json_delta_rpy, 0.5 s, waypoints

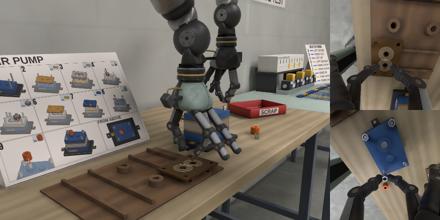R 418 -44 134, 0 -1 -100, 94 -35 0, 7, tips 0 -14 144, 23 97 134, 0 11 146, -23 96 134. L 343 229 66, 0 0 -100, 100 -1 0, 23, tips 0 21 145, 23 -103 129, 0 -20 146, -23 -103 129. Base. Camera -32 737 287, 65 -73 -21, -75 -66 -1

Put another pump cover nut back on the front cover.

{"right": {"position": {"x": -1.1, "y": 0.4, "z": -6.7}, "grip": 0.00, "thumb": {"thumb_x": 0.0, "thumb_y": 13.9, "thumb_z": -6.1}, "index": {"index_x": 0.0, "index_y": 6.7, "index_z": -5.1}, "middle": {"middle_x": 0.0, "middle_y": -20.6, "middle_z": -10.7}, "ring": {"ring_x": 0.0, "ring_y": 5.9, "ring_z": -5.1}}, "left": {"position": {"x": 0.1, "y": 0.1, "z": 0.0}, "grip": 0.18, "thumb": {"thumb_x": 0.0, "thumb_y": -0.3, "thumb_z": -0.1}, "index": {"index_x": 0.0, "index_y": -0.4, "index_z": -0.4}, "middle": {"middle_x": 0.0, "middle_y": -0.1, "middle_z": 0.0}, "ring": {"ring_x": 0.0, "ring_y": -0.5, "ring_z": -0.5}}}
